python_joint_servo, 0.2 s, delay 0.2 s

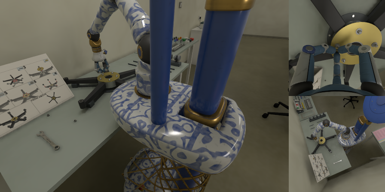R joints 30 51 24 87 -26 47 -163, 573 -132 872, 0 -1 -100, -97 23 0, 8, tips 0 -12 131, 10 6 132, -10 6 132. Torso joints 576. Base. Camera -230 452 1296, 49 -66 -56, -82 -58 -3
arm.servo_j([0.520, 0.897, 0.412, 1.518, -0.455, 0.821, -2.839])
arm.gripper.move(0.008)
arm.move_thumb(0.000, -0.012, 0.131)
arm.move_index(0.010, 0.006, 0.132)
arm.move_middle(-0.010, 0.006, 0.132)
torso.move(0.576)
base.move(0.000, 0.000, 0.000)

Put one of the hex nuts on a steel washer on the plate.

arm.servo_j([0.519, 0.904, 0.409, 1.515, -0.455, 0.819, -2.841])
arm.gripper.move(0.000)
arm.move_thumb(0.000, -0.009, 0.130)
arm.move_index(0.007, 0.004, 0.129)
arm.move_middle(-0.007, 0.004, 0.129)
